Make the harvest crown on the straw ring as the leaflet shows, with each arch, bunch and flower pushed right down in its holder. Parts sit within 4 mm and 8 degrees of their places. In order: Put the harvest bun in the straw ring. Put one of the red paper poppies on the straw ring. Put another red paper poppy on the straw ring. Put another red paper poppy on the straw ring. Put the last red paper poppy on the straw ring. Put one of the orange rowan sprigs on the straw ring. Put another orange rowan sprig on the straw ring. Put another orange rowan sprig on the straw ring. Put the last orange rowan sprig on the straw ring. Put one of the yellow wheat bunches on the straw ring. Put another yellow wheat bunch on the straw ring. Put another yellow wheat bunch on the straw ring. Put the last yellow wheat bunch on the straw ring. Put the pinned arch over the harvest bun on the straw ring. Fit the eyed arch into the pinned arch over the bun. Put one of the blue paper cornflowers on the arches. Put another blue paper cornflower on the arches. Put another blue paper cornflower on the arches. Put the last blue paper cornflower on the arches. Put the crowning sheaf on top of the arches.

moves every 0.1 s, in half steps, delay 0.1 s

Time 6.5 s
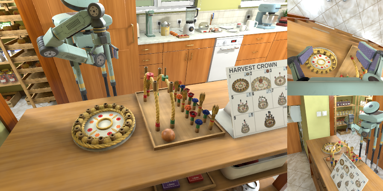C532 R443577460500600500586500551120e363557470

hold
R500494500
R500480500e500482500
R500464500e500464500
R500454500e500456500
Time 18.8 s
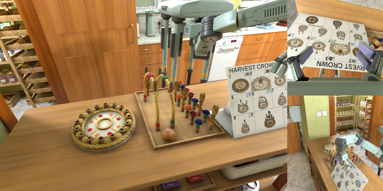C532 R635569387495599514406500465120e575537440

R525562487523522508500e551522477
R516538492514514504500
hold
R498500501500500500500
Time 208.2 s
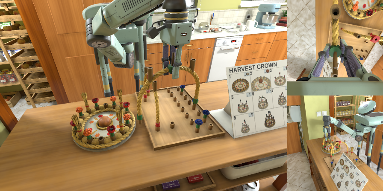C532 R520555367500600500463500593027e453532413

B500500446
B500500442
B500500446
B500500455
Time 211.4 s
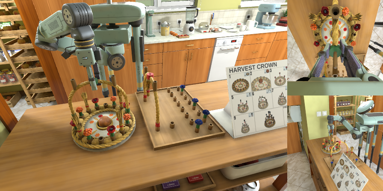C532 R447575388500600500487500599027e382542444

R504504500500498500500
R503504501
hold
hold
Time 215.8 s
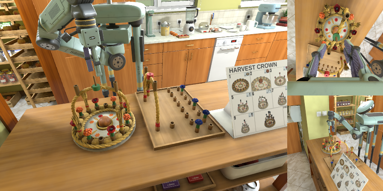C532 R453559390500600500444500583053e388539438

R556500520500464500500e524506465
R559502521500464500500
R560504520502462499500
R558502519502464499500
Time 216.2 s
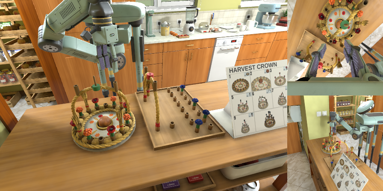C532 R466559394500600500422500563053e394540431

R559502521500464500504
R559502521500464500500
R559502521500464500500
R558502519501462497497
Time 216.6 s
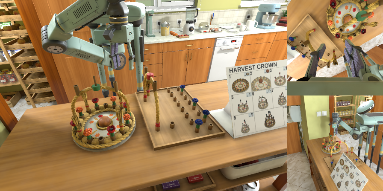C532 R479560399499600500408499539057e401539424

R558502519501464497500
R558500519500464500500e546506467
R556500516500464500500
R556502516500464500500
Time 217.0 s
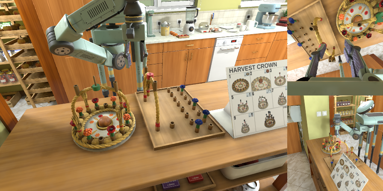C532 R491560403499600500401499512054e411539417

R557508518500462500500
R551526519499466498500
R540544515501472497500
R520552508502482499500
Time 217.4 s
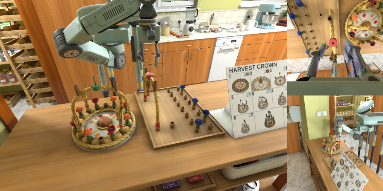C532 R503564407499600500401499485054e421541411

R505554502500490500500
R500544500
R500534500499498498500
R498518501
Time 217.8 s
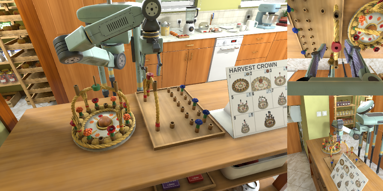C532 R505575407499600500402499478054e421546408

hold
hold
hold
R497502499
R495504498500500500466
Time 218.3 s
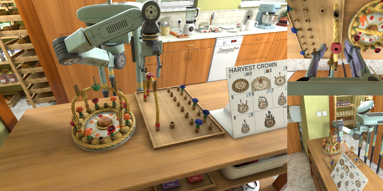C532 R505576407500600500403500477054e420547408

Re500510496
hold
hold
hold
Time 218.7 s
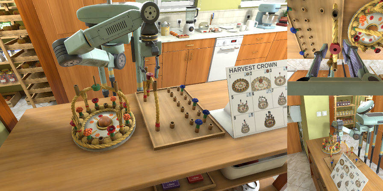C532 R504576407500600500403500477040e420549408

hold
hold
hold
hold
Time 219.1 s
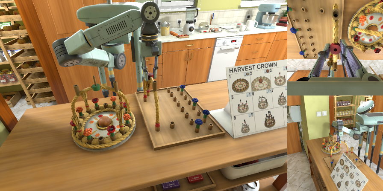C532 R504576407500600500403500477028e420549408

R500500500500500500490
hold
hold
hold
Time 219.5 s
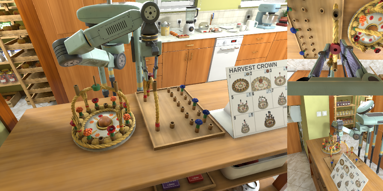C532 R504576407500600500403500477027e420549408

hold
R500494500
R501490502
R499486503
R498482501
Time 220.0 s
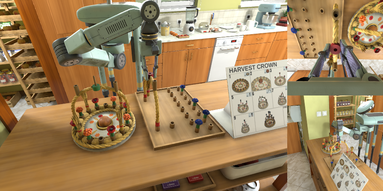C532 R504575407500600500403500477027e420548408

R498478501
R498474501
R498470501
R501468502
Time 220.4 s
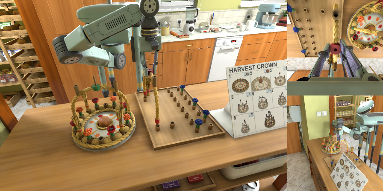C532 R504571407500600500403500477027e421546409

R502458499
R498448496
R488440490500504500500e503466519
R475440484e488454533
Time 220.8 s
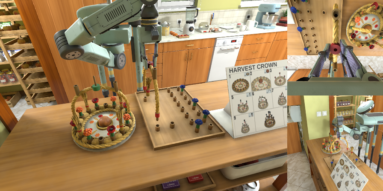C532 R504561407500600500403500477027e423541411

R454460472501506502500e465464541
R436482464501508502500e450480538
R428492459500508500500e446490535
R429494460500506500500e449492536
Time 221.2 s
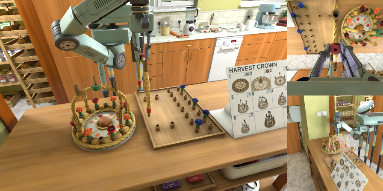C532 R494552402500600501402500482027e417534418

R426496467498504501500e453494539
R423496470499504503500e453496539
R422496473e455496539
R424496477500502500500e458494540
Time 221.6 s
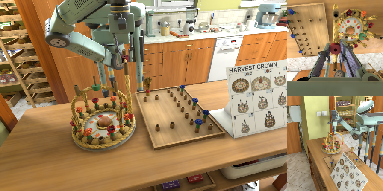C532 R478551394500600500401500486027e405533426

R424498481e459498542
R424500484e461500541
R424506488e461502538
R427510491
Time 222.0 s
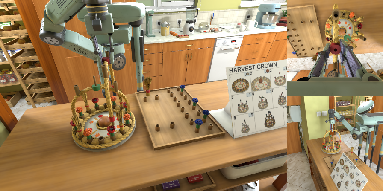C532 R461551389500600500401500487027e396533435

R445524495e467516527
R468538499
R487540500
R498530501
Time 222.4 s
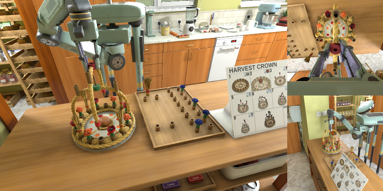C532 R448556388500600500401500487027e388536441

R500516500
hold
R500500500
hold
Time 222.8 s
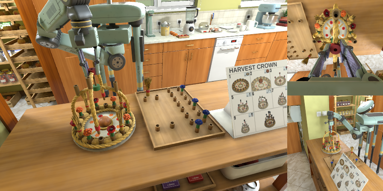C532 R448560388500600500401500487027e387538442

hold
R503504501
R504508503
R501510502
R498512501
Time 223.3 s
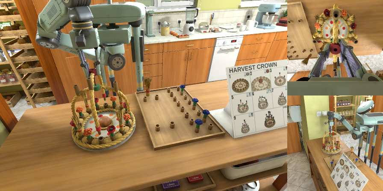C532 R449562388500600500401500487027e387538442

R497512499
R497512499
hold
R500502500
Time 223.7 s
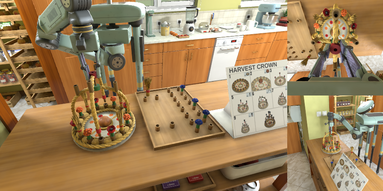C532 R448564388500600500401500487027e385539442

hold
hold
R500506500498500501500
R503512501
R503512501
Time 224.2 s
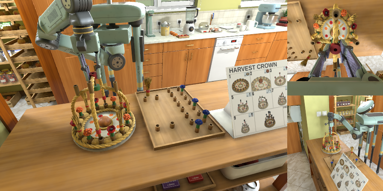C532 R448565388499600500401499487027e385540442

R500512500
R499512498
R500510500
R501506502
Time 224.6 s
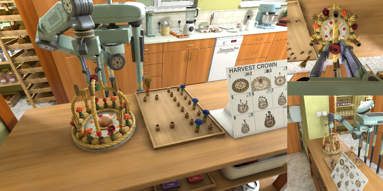C532 R448568388499600499401499487027e384541442

hold
hold
R497506499
R497514499
R497518499
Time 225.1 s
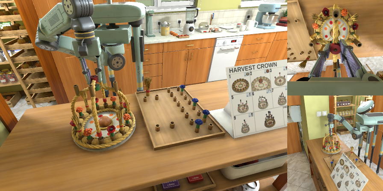C532 R448569388499600499401499487027e384542442

R497516499
R500516500
R501514502
R501512502
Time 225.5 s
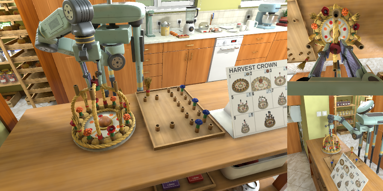C532 R448573388500600500401500486027e383544442

R502514499501502502500
R502514499
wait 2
R502514499
hold
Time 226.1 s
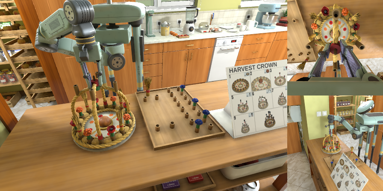C532 R448573388500600499401500487027e383544442

R502514499504502503500
hold
hold
R502508499
R502504499500500500523
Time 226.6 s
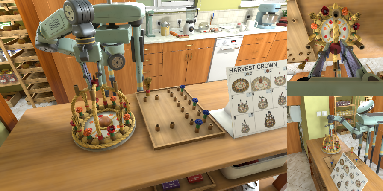C532 R448573388499600500401499487027e383543442

R502502499
hold
hold
hold
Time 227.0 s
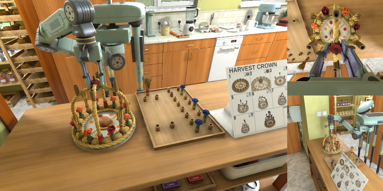C532 R448573388499600500401499487040e383543442

hold
hold
hold
R500482500
R500462500500500500503
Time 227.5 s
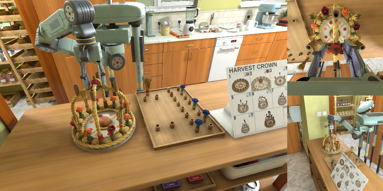C532 R448573388499600500401499487051e383543442

R501448502
R499442503502498499503
R498444501
R500452500500498500500
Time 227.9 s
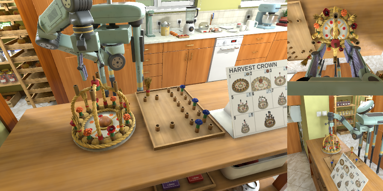C532 R448563389500600500401500486054e386539442

R500474500
R500492500
R500500500
hold
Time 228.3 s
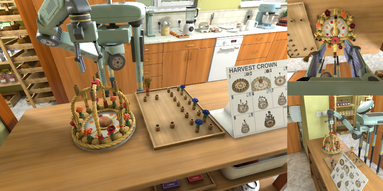C532 R448556389500600500401500485054e388536442

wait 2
B498502500
B493508497
B485516494
B478523492
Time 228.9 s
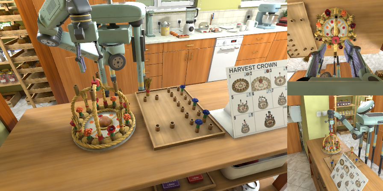C532 R449556390500600500401500486054e389536443

B472530490
B468535488
B466537486
B465537486
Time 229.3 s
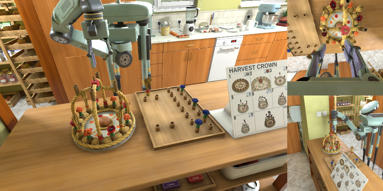C532 R457556401500600500401500489054e399536456

B467535487
B471532489
B475527490
B481520493
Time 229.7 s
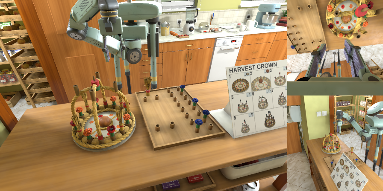C532 R468556415500600500400500493054e412536473

B489512496
hold
hold
hold
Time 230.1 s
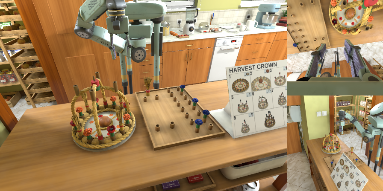C532 R473556421500600500400500494054e417536479

hold
hold
hold
R503502501
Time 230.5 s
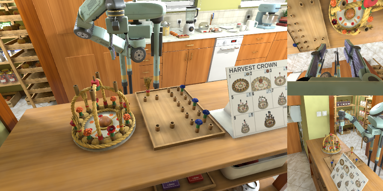C532 R472556420500600500400500494054e417536478

R521504509500498500500
R541510517
R558514519500496500500
R569518523500496500500
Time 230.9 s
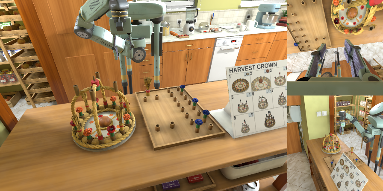C532 R477557422500600500400500493054e418535478

R576522528500496500500
R584526535500496500500e521510457
R585526537502494499500
R583528533501494497500e529514448
